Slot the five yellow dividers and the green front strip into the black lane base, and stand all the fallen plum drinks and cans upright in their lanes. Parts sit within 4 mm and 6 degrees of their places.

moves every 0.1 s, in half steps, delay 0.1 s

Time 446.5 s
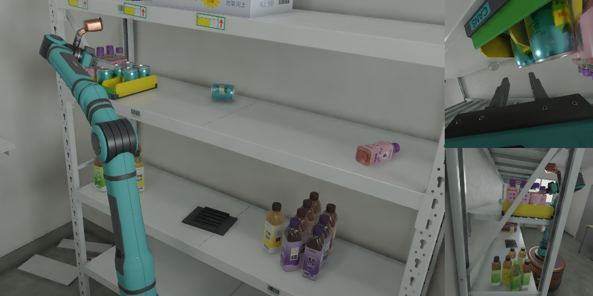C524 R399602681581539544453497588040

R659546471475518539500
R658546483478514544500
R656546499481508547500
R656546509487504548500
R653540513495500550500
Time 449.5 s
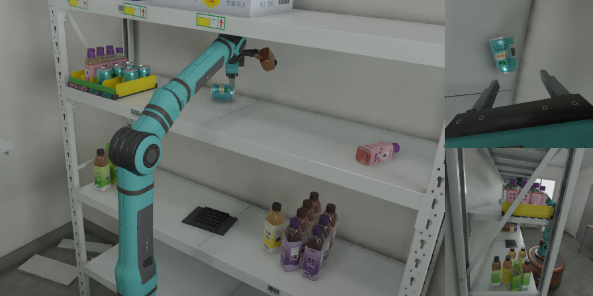C524 R517602673506568573499427568086

R494530515477498509500
R496536518473498510500
R494538519471498512500
R494538519470498514500
R495538519470498514500
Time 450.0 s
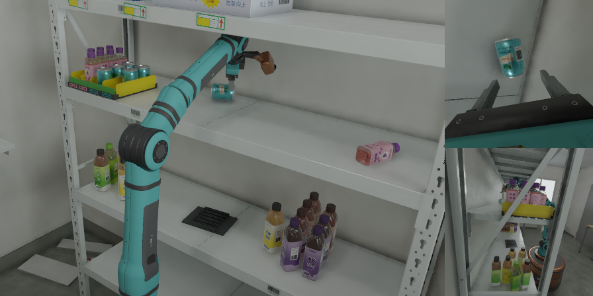C524 R516609676500580560503440580086

R495536519471498512500
R495536519471500512500
R495536519473500510500
R494540517477500509500
R495544513482498508500
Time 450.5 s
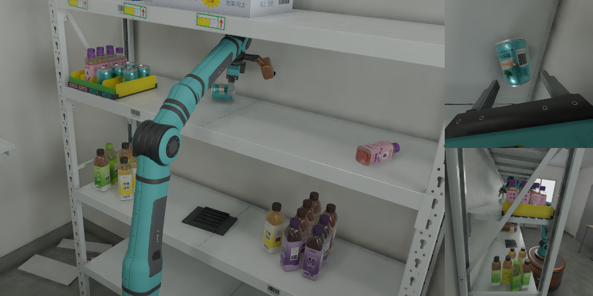C524 R516617681492590543507458590086

R494540509486498507500
R494534507
R495522505
R496510501498500500500
hold
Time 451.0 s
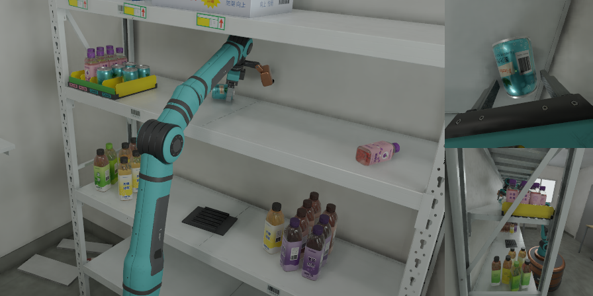C524 R515625683489593535508465593086

hold
hold
R499498498500500500460
R499498498500500500460
R499498498500500500460
R499498498500500500490
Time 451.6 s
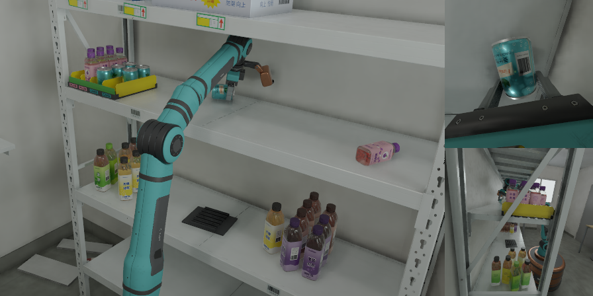C524 R515625683489593535508466594065

R499496498500500500490
R500488498500500500490
R499476498
R495460505505498495500
R487450511512496491500
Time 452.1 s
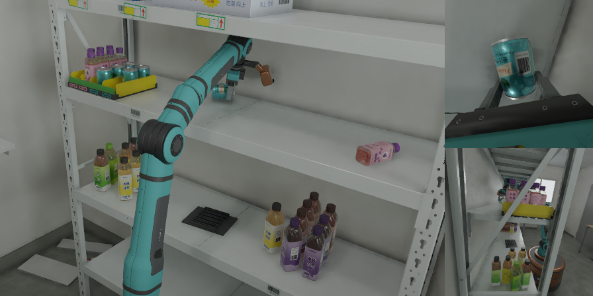C524 R515624683489593535508466594066

R481446518515494487500
R477450519518494486500
R482464514
hold
hold
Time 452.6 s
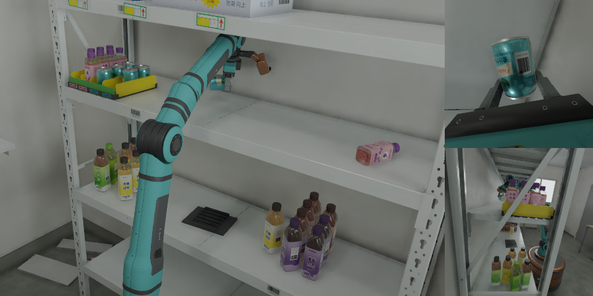C524 R512615687496590543501458591066

hold
hold
R487484503506498493500
R475472513513494487500
R455464527519490478500
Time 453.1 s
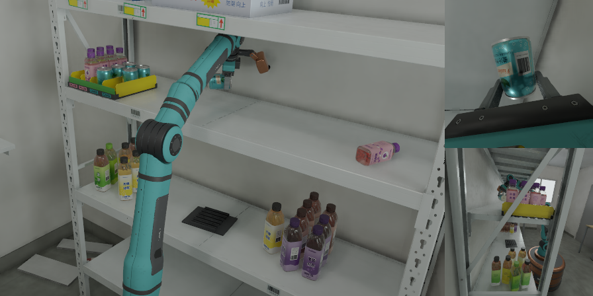C524 R511614688496590544501456590066

R438466537521486470500
R413478548521480464500
R390490549518474459500
R368494539514470456500
R356494526508468455500
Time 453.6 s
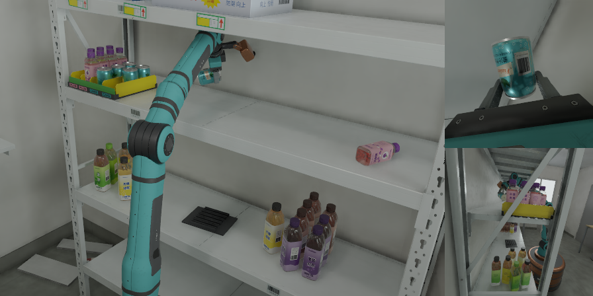C524 R497609696510583556480447582066

R351492507506468454500
R348492492502466455500
R347494477500466457500
R350496467497466458500
R356496458495466460500
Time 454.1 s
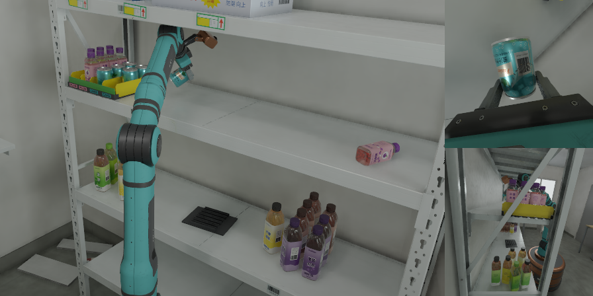C524 R467609698523575562445457572066

R362496448494468462500
R370494433492468465500
R377492420491470469500
R385488404490470473500
R387486392489472477500
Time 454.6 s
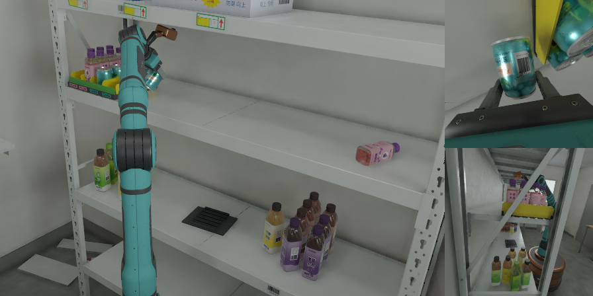C524 R438609687529570565420480557066

R382490391488470479500
R375492399490468481500
R369492416495466487500
R368486431500466490500
R370480447508466492500
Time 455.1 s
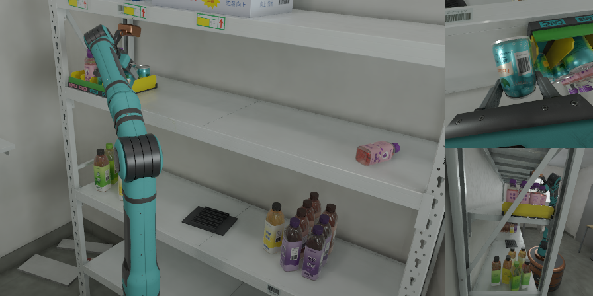C524 R412607666526570567408497538066

R374476461514466493500
R389476472515468495500
R412476482517474498500
R444480493516480500500
R471484501516486500500
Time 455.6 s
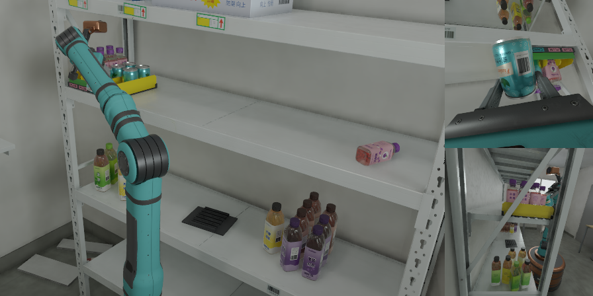C524 R387603658513562577401501517066

R489490504512492501500
hold
R500496498
hold
hold
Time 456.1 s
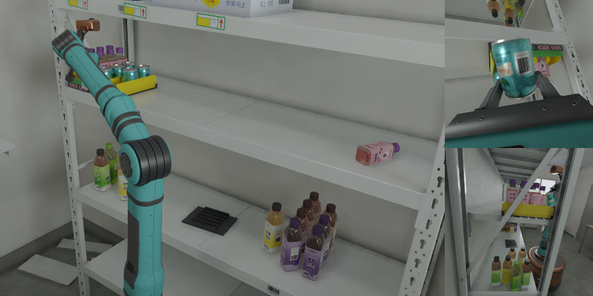C524 R383602659508556582401500510066

hold
hold
R505496497
hold
hold
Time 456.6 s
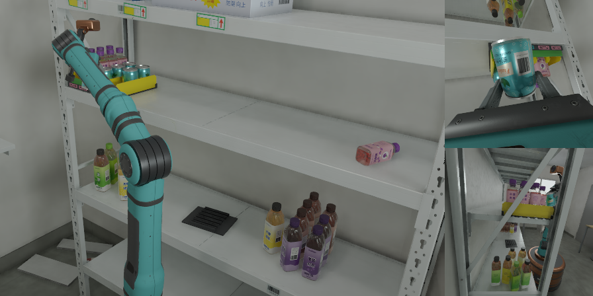C524 R383602659508556582401500510066

hold
hold
R509496506508496500500
R514496518516490500500
R523494532527484500500
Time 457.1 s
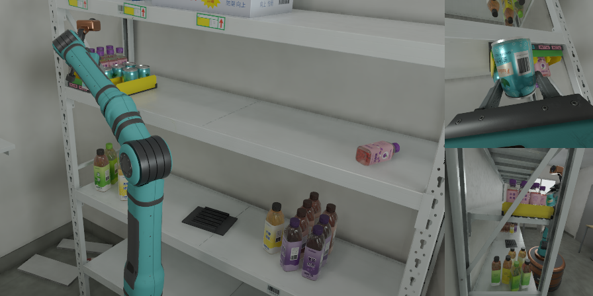C524 R384602660508555583400500510066

R525492541533480499500
R526492549537478500500
R529492554537478500500
R536494560533480499500
R545498564527484498500
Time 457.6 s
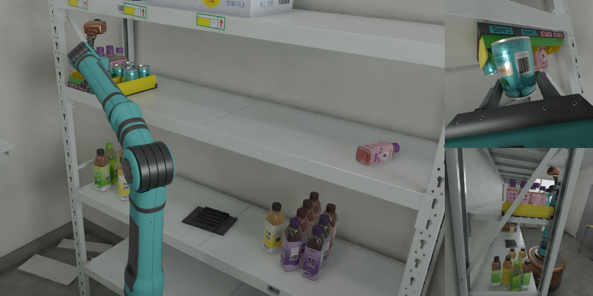C524 R389601669496536593400499497066

R552500567
R552502567510496500500
R543512555
R532520538
R520528519
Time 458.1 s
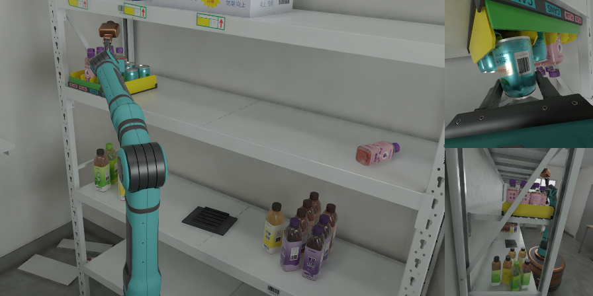C524 R398602683489524596401500489066

R510530509
R506534501
R504534499
R503530497
R503524495
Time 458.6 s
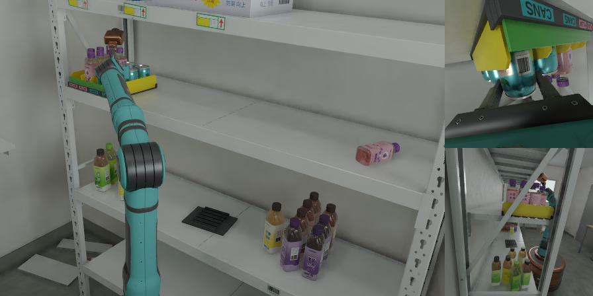C524 R400609686490524597401500489066

hold
R503506497
hold
hold
R501506502498500500514
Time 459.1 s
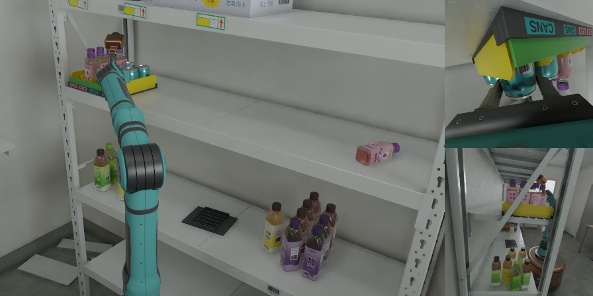C524 R401612686489523597401500489066

R500506502498500500505
hold
hold
R501488488
R502476476
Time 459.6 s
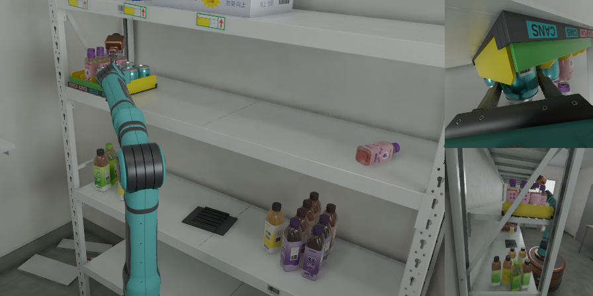C524 R401613686489524597401500489071

R503464462
R503456449
R507452444
R511450443
R521458454498504500500
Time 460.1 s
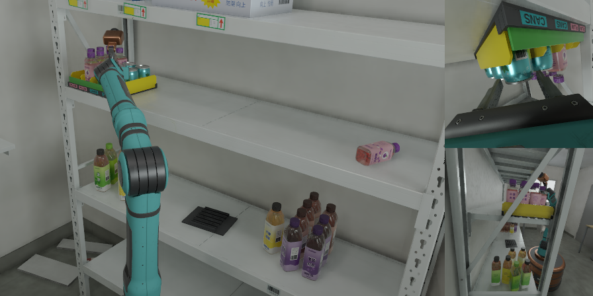C524 R401607679489524597401500489071

R537468472496508499500
R559480493494512499500
R583492515492516500500
R611502528490522500500
R632508535490526500500
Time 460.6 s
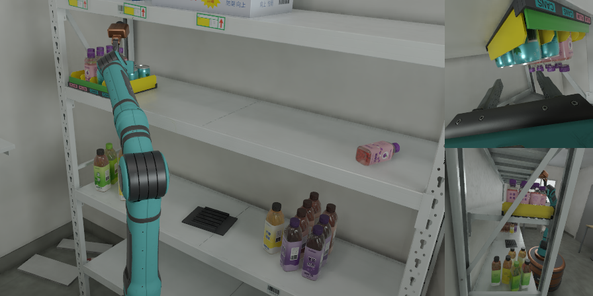C524 R410601675495527596400500495071

R652508533488528499500
R669504531488530499500
R681502525486532499500
R687504518486532499500
R687506508486530499500
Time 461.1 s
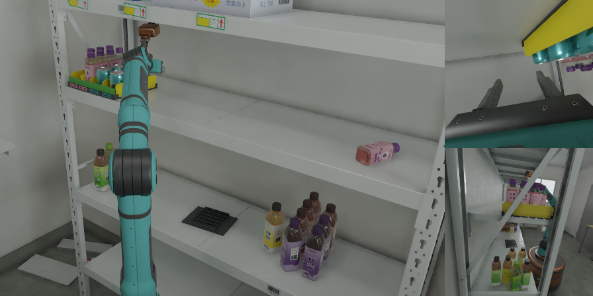C524 R442602682513535593401500514071

R685510498486530499500
R683512489485530501500
R679514480485528501500
R677514471485528501500
R675512462485526501500
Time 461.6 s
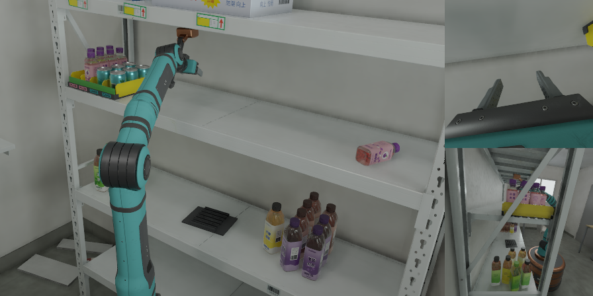C524 R480605683530545584406502533071

R674512456485526503500
R672510447487526503500
R668508440487526505500
R663506435487524505500
R660508430487522505500
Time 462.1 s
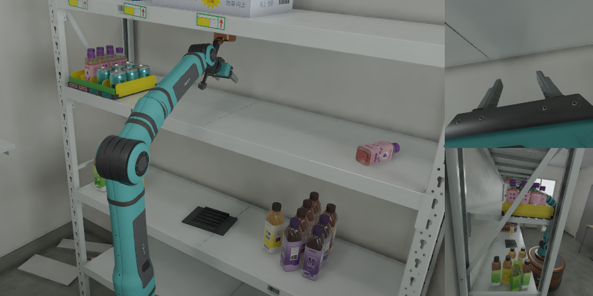C524 R516608674543554573413504549071

R656508421488522506500
R654506412490522506500
R651506406490522506500
R650508401490520508500
R643510396490520508500
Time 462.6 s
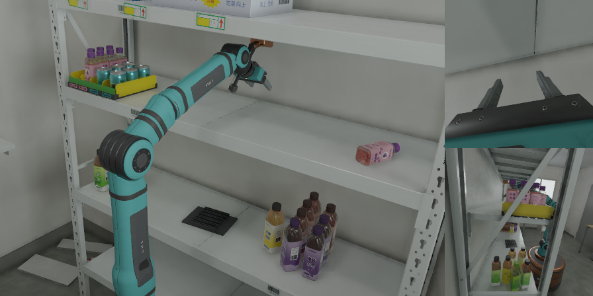C524 R549610659550562561421504561071

R636508390492518508500
R632506383494518507500
R625502375494518507500
R620506370494516507500
R613510366494516507500
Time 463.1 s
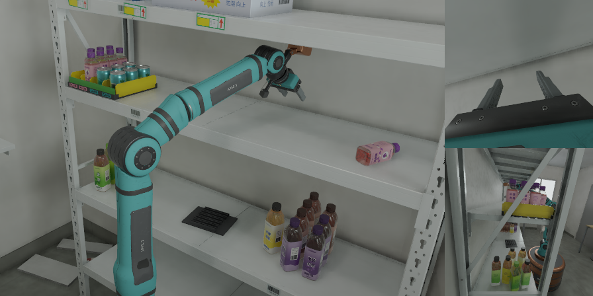C524 R578612636552568551429502570071

R608510363496516507500
R601506355496516507500
R595504347498514508500
R590500342498514508500
R582496338498512508500
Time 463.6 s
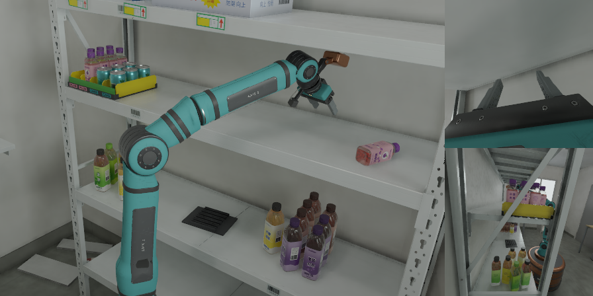C524 R601614608553573544436500577071

R575494337498512508500
R567494335499512506500
R556494338501512506500
R544494344501512504500
R533496356499510506500
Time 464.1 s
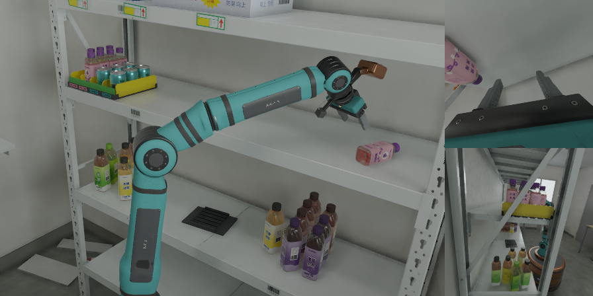C524 R617613574552575540443496582071

R520496369499508506500
R507496389499508506500
R498496411499506506500
R496494439
R496496466
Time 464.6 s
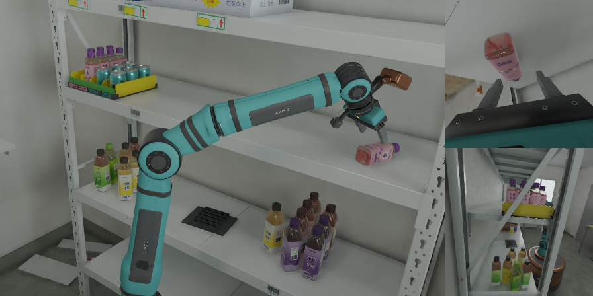C524 R621613548551577537448493585071

hold
hold
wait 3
R496496499
R492496500
hold
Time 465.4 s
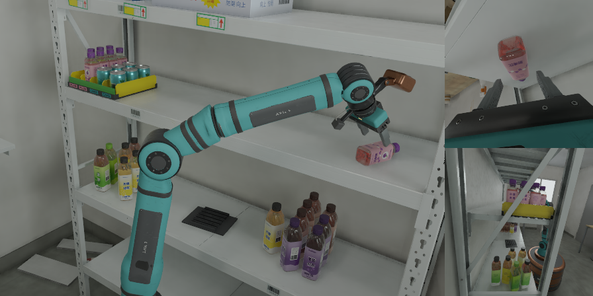C524 R621613544550578537448493585071

hold
hold
R498498500500500502504
R501504502495500505500
R507512506489500512497
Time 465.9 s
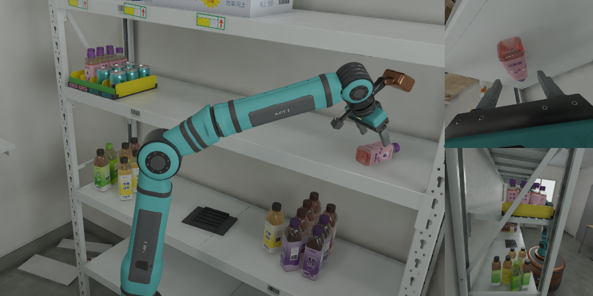C524 R621613544550579536448493585075

R510522509484500517500
R514526509481500520500
R512526509481498522500
R511528507481498522500
R511528507483498521500
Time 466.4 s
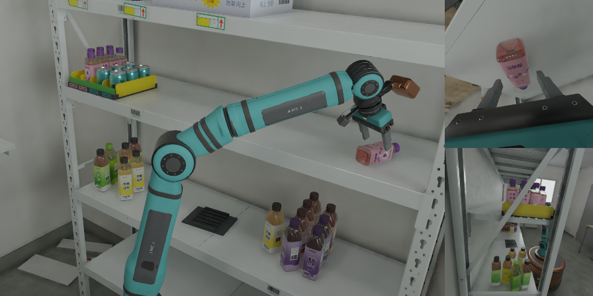C524 R624618546539588526449497586072

R511528505483500519500
R509532504486500515500
R507536504489500512500
R505534503494500509500
R505530505
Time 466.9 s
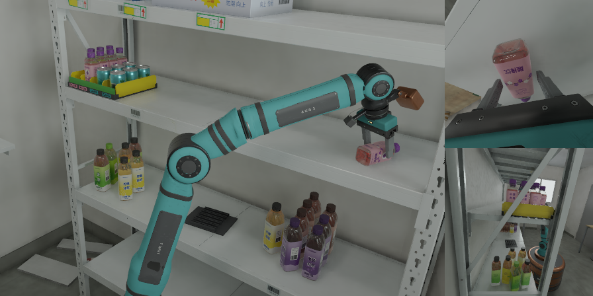C524 R626625548528594517448500586072

R503520505
hold
hold
hold
hold
R499498498498500500460
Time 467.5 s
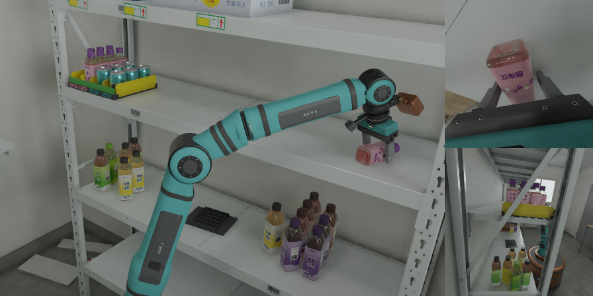C524 R627629549526595516448500586072

R497496497498500500460
R496496499500500500460
R496496499500500500460
R496496499500500500490
R496496499500500500490
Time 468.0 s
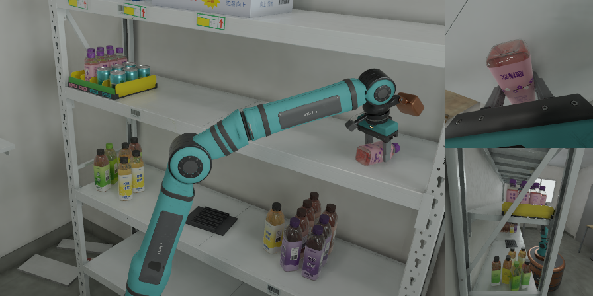C524 R627629548526595516449500586051

R496490499500500500490
R496480499
R494468501500504500500
R488462507500510500500
R480460516500522500500
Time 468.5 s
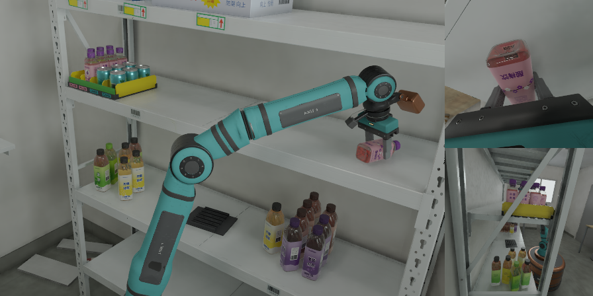C524 R627626549526595515450500586051

R473462527500534502500
R468468534501548502500
R467476537501558504500
R466484539499566504500
R466490541499570504500
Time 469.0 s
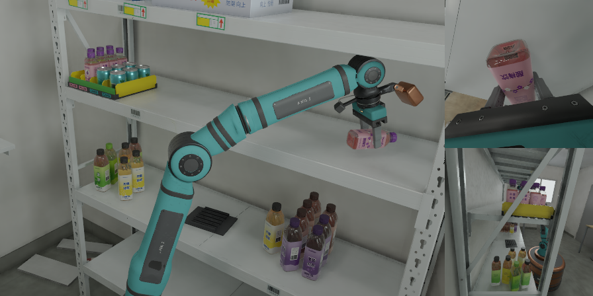C524 R622620555528596507478499598051

R468494542498572501500
R466494539498572500500
R466496539499572498500
R464502539499570498500
R467510537497564497500
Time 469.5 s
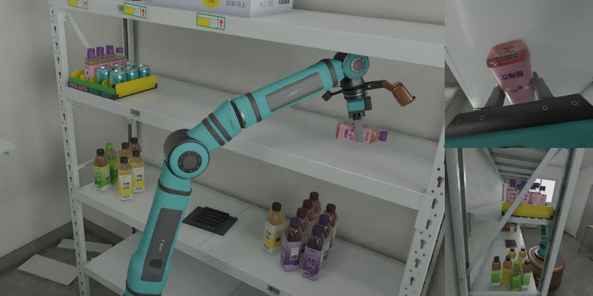C524 R616620564527596492530500595051

R472516533497556497500
R480520526497544497500
R488524518499532498500
R491528512498520500500
R495526505
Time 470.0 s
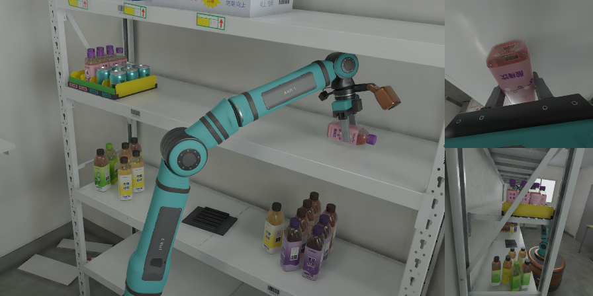C524 R611625570524595481562500579051

R496520501
hold
hold
hold
R498496500
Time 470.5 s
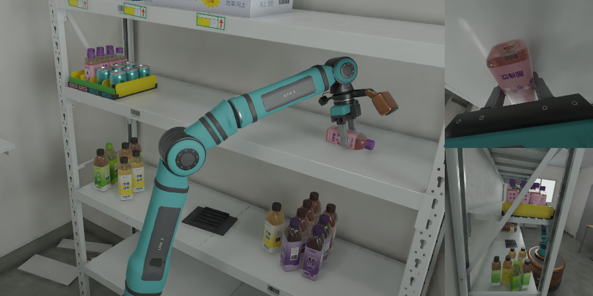C524 R611628570523595479564501577051

hold
R498498500502500500514
R496496499502500500513
hold
hold
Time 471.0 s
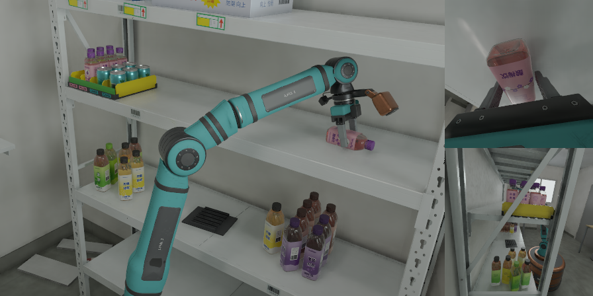C524 R611628570523595480564501577065

R496496499
R495482503
R492466506500500498500
R493452504501500496500
R497448497504498493500
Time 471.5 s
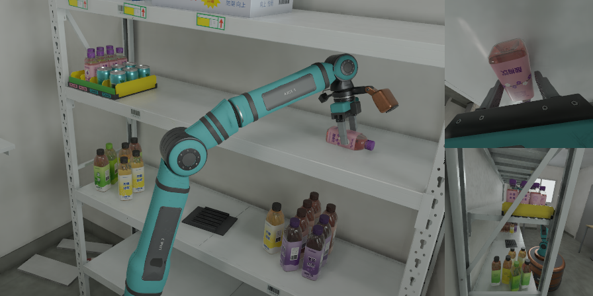C524 R611625571524595480564500577064

R506446481509498486500
R518448467515496481500
R527456455519494478500
R534470448521492478500
R539492447529490482500
